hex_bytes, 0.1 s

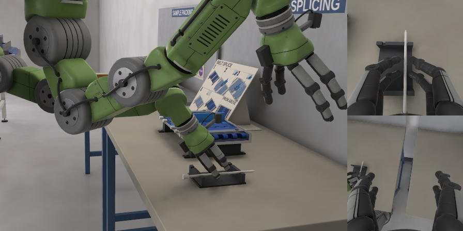R 241 127 712, 44 87 23, 46 0 -89, 126, tips 18 -74 147, 18 74 147, -18 74 147, -18 -74 147. L 138 383 1025, 58 80 17, 29 0 -96, 16, tips 19 16 146, 18 -16 146, -18 -16 146, -18 16 146. Base. Camera 427, 1 22 97, 100 -4 0

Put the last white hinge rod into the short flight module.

800800800800800800000800800800800800800800800800800800800800800800800800800E318007E680280081F8028008217FE8007DF7FE800800800
